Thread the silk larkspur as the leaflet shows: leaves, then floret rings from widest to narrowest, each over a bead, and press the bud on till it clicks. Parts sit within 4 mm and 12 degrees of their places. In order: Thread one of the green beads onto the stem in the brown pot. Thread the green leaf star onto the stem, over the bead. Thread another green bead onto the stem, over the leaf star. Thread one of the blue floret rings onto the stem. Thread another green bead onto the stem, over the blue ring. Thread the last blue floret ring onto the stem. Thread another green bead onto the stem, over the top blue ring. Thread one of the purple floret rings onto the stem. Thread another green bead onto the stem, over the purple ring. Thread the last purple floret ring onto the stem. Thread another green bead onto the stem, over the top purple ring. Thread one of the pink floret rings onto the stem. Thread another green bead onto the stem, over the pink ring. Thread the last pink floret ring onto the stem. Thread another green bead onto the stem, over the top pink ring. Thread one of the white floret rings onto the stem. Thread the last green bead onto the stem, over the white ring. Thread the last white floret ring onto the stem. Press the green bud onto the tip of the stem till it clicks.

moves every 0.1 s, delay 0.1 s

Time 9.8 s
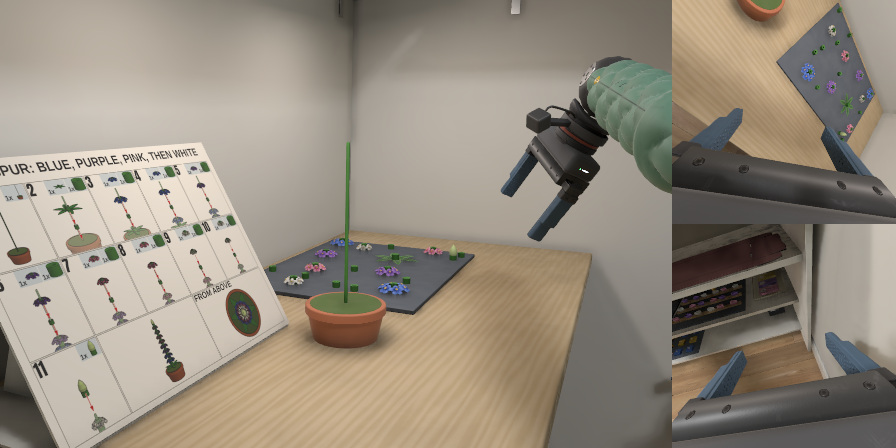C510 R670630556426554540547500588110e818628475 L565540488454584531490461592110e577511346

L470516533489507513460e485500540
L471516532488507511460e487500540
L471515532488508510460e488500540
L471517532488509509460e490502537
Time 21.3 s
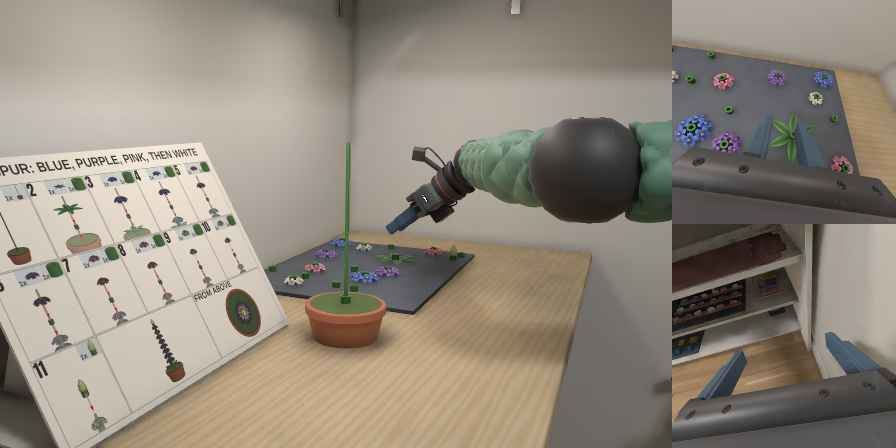C510 R670630556426554540547500588110e818628474 L527561569435564540553500585031e566514419

L502514514
L501509504501500500500
hold
hold
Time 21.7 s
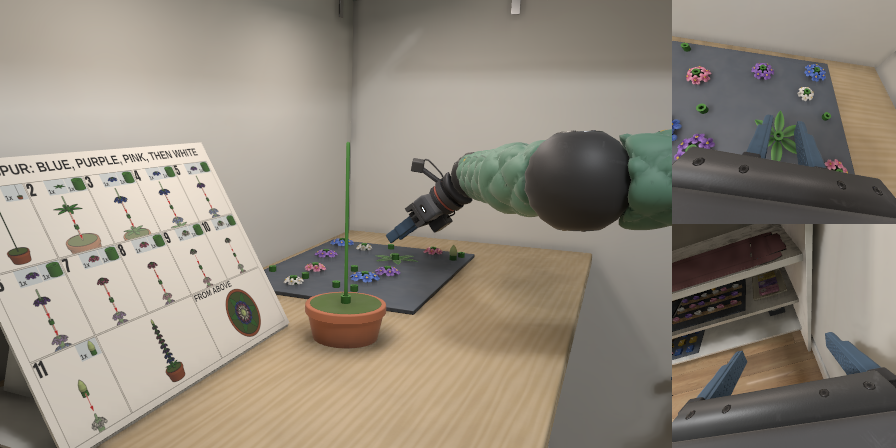C510 R670630556426554540547500588110e819628474 L528566574435564541554500584031e567518426

hold
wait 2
L500498499
L499498498
hold
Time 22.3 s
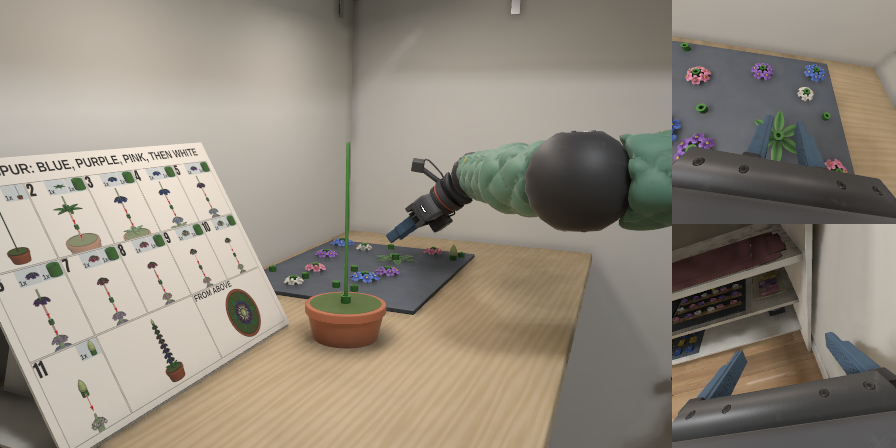C510 R670630556426554540547500588110e819628474 L528566574435564542554500584031e567518426

hold
hold
L501507501
L501515501
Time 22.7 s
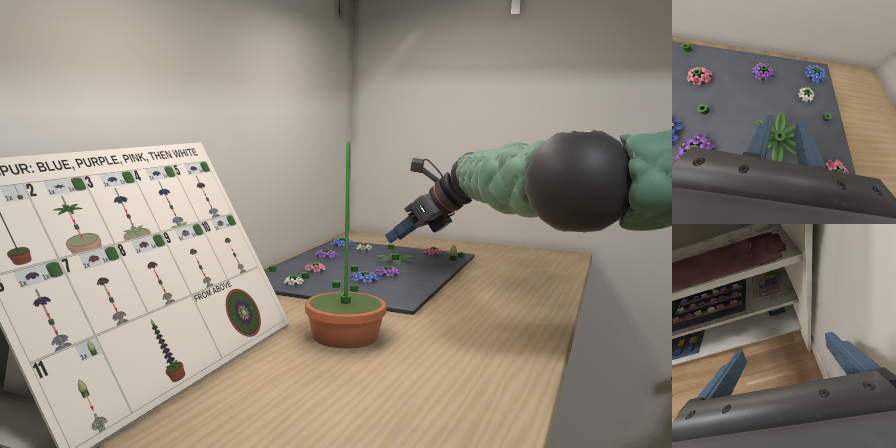C510 R670630556426554540547500588110e819628474 L527566574435564542554500584031e567518426

L501519500
L500516500
L500509500
L501504500
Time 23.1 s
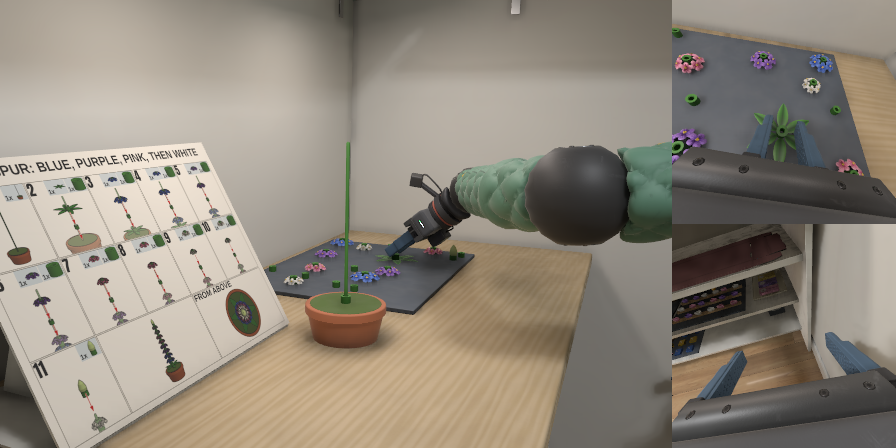C510 R670630556426554540547500588110e819628474 L527574574436564542554500584031e568522427

hold
hold
L501498499500500500481
hold
hold
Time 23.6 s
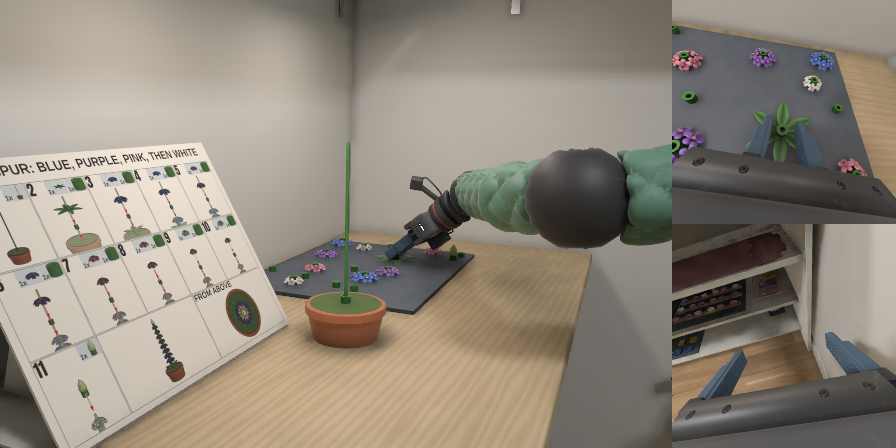C510 R670630556426554540547500588110e819628474 L527575574436564542554500584031e568523427

hold
hold
hold
L500497500
L501488500
